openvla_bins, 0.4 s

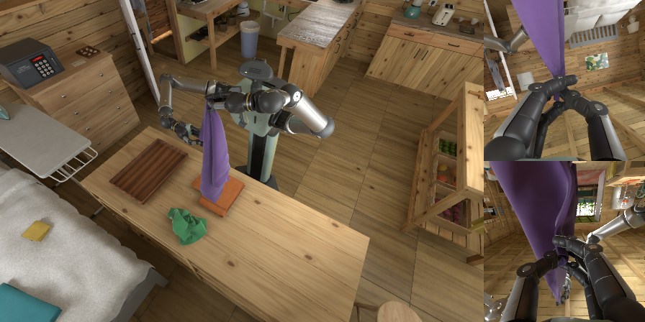R -204 -103 1138, 84 46 -28, 54 -64 54, 0, tips 0 -8 145, 23 -8 141, 0 8 149, -23 -5 143. L -115 -213 823, -89 -10 44, -42 50 -76, 0, tips 0 -1 141, 23 10 141, 0 -14 151, -23 10 141. Base. Camera 1312, 2 -60 -80

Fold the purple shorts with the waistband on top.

128 128 128 128 128 128 0 128 128 128 128 128 128 128 128 128 128 128 128 128 128 128 128 128 128 0 128 128 128 128 128 128 128 128 128 128 128 128 128 128 128
